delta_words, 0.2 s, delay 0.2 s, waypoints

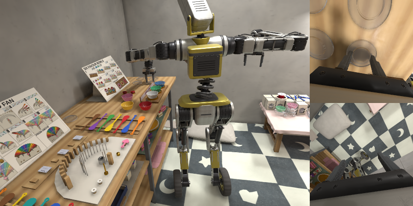R 680 386 1336, 0 100 0, 78 0 -63, 95. L -92 531 1600, 0 100 0, 95 0 -31, 53. Base. Camera 552, -4 43 90, 100 9 0

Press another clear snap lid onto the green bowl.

L up 25 ccw 1 close 10 B500500500
